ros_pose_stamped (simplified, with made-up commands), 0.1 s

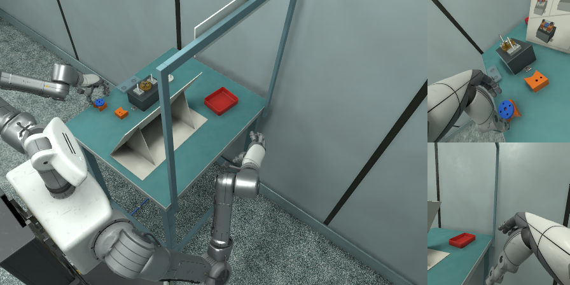R 644 -167 165, 34 63 -70, 89 2 45, 104, tips 9 -10 133, 25 112 135, 7 113 135, -11 113 131. L 439 514 59, 0 0 -100, -99 -10 0, 63, tips 12 -11 134, 26 -90 136, 7 -90 136, -11 -43 68. Base. Camera -19 -591 1220, 45 39 -80, 70 -71 5
right_pose: {position: {x: 0.6445, y: -0.1673, z: 0.1646}, orientation: {x: -0.589, y: -0.709, z: -0.380, w: 0.078}}
right_gripper: {position: 0.1037}
right_thumb: {thumb_x: 0.0088, thumb_y: -0.0100, thumb_z: 0.1331}
right_index: {index_x: 0.0249, index_y: 0.1123, index_z: 0.1349}
right_middle: {middle_x: 0.0065, middle_y: 0.1127, middle_z: 0.1353}
right_ring: {ring_x: -0.0114, ring_y: 0.1131, ring_z: 0.1313}
left_pose: {position: {x: 0.4391, y: 0.5139, z: 0.0591}, orientation: {x: -0.743, y: 0.669, z: 0.001, w: 0.000}}
left_gripper: {position: 0.0628}
left_thumb: {thumb_x: 0.0121, thumb_y: -0.0112, thumb_z: 0.1344}
left_index: {index_x: 0.0257, index_y: -0.0904, index_z: 0.1355}
left_middle: {middle_x: 0.0067, middle_y: -0.0900, middle_z: 0.1357}
left_ring: {ring_x: -0.0110, ring_y: -0.0429, ring_z: 0.0680}
base: {forward: 0.0000, left: 0.0000, turn_left: 0.000}

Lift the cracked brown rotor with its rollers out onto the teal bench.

right_pose: {position: {x: 0.6443, y: -0.1676, z: 0.1647}, orientation: {x: -0.589, y: -0.709, z: -0.380, w: 0.078}}
right_thumb: {thumb_x: 0.0088, thumb_y: -0.0099, thumb_z: 0.1331}
right_index: {index_x: 0.0249, index_y: 0.1122, index_z: 0.1349}
right_ring: {ring_x: -0.0114, ring_y: 0.1130, ring_z: 0.1314}
left_pose: {position: {x: 0.4576, y: 0.5042, z: 0.0980}, orientation: {x: -0.692, y: 0.722, z: 0.001, w: 0.000}}
left_gripper: {position: 0.0646}
left_thumb: {thumb_x: 0.0122, thumb_y: -0.0102, thumb_z: 0.1344}
left_index: {index_x: 0.0256, index_y: -0.0914, index_z: 0.1355}
left_middle: {middle_x: 0.0065, middle_y: -0.0908, middle_z: 0.1357}
left_ring: {ring_x: -0.0110, ring_y: -0.0433, ring_z: 0.0699}
base: {forward: -0.0001, left: 0.0000, turn_left: 0.000}
